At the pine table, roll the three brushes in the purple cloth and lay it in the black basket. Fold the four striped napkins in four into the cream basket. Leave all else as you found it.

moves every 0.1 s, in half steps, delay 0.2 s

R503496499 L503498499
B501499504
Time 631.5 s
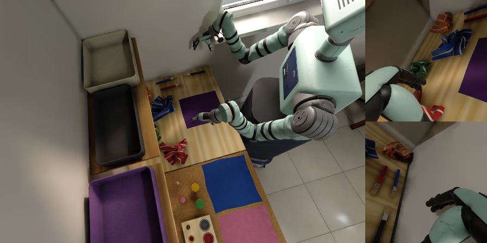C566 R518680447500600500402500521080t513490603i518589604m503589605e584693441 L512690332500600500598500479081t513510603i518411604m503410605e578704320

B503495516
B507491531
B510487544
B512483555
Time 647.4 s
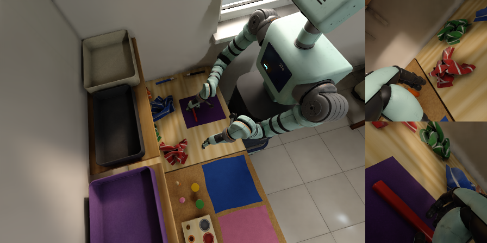C566 R500734373500600500402500479015t514520591i514559592m505536562e552701445 L522690304500600500597500524081t513510603i518411604m503410605e587704323

R487458519500512500500
R476454534500524500500
R471452543500530500500
R471456543500532500500
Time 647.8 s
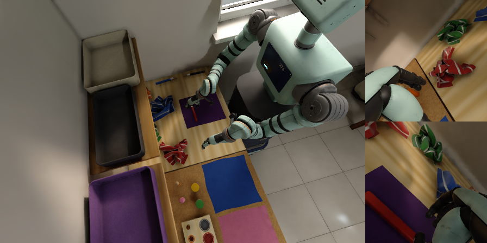C566 R499726374500600500402500483015t514520591i514559592m505536562e552701444 L522690304500600500597500524081t513510603i518411604m503410605e587704323

R471472543502532501500
R473490542502532501500
R473498542502532501500e499500491
R471498541501532503500e494498492
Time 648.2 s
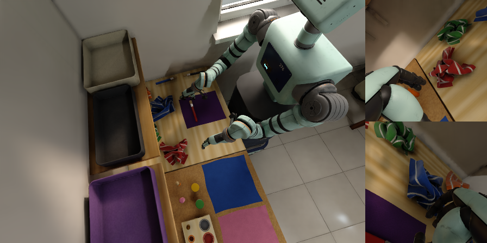C566 R492718383500600500400500506015t514520591i514559592m505536562e553702440 L522690304500600500597500524081t513510603i518411604m503410605e587704323

R471496541501532503500e496498488
R472496539500532500500e494498487
R474498540500532500500e485494495
R473496542502532501500e480490502
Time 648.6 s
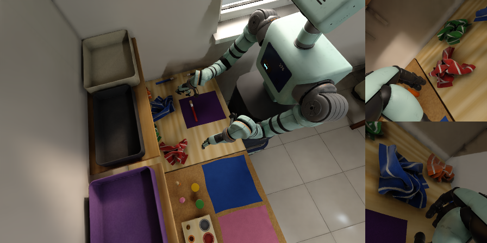C566 R485718392500600500405500530015t514520591i514559592m505536562e553702437 L522690304500600500597500524081t513510603i518411604m503410605e587704323

R471496541502532501500e482490496
R474498540502530501500
R473496542502530501500
R471496541499532502500
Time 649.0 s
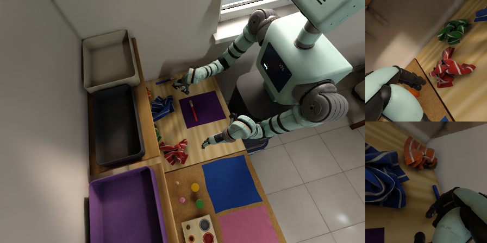C566 R479718401500600500415500553015t514520591i514559592m505536562e550700436 L522690304500600500597500524081t513510603i518411604m503410605e587704323

R472496539499532502500
R472496539502532501500
R471498541502532501500
R472498539502530501500e472484495
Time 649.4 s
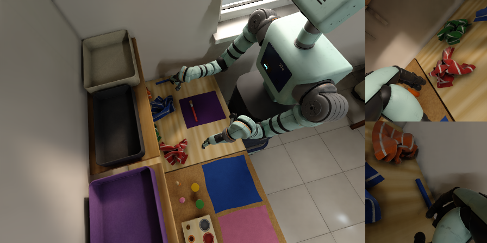C566 R472718410500600499430501571015t514520591i514559592m505536562e547699433 L522690304500600500597500524081t513510603i518411604m503410605e587704323

R474496538501530503500e472482495
R474496540499532502500e473480491
R474496540500532500500e469476492
R472500539502530501500
